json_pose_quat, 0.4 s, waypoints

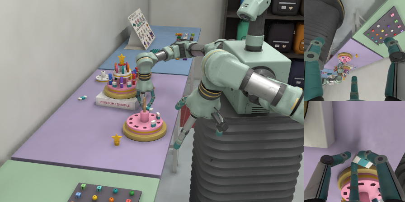R 415 -368 51, 0 0 -100, -70 71 0, 21, tips 0 -18 147, 17 9 147, -17 9 147. L 323 379 342, 17 -39 -91, 61 76 -21, 142, tips 0 82 147, 71 -41 147, -71 -41 147. Base. Camera 508 1228 831, -7 -90 -43, -100 8 1
{"right": {"position": [0.415, -0.368, 0.051], "rotation": [0.001, 0.381, -0.925, -0.002], "gripper": 0.021, "thumb": [0.000, -0.018, 0.147], "index": [0.017, 0.009, 0.147], "middle": [-0.017, 0.009, 0.147]}, "left": {"position": [0.323, 0.379, 0.342], "rotation": [0.144, 0.306, 0.927, -0.163], "gripper": 0.142, "thumb": [0.000, 0.082, 0.147], "index": [0.071, -0.041, 0.147], "middle": [-0.071, -0.041, 0.147]}, "base": [0.000, 0.000, 0.000]}

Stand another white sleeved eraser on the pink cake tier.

{"right": {"position": [0.464, -0.344, 0.047], "rotation": [-0.002, 0.144, -0.990, 0.000], "gripper": 0.006, "index": [0.008, 0.008, 0.144], "middle": [-0.008, 0.009, 0.144]}, "left": {"position": [0.324, 0.380, 0.341], "rotation": [0.144, 0.306, 0.927, -0.164]}}
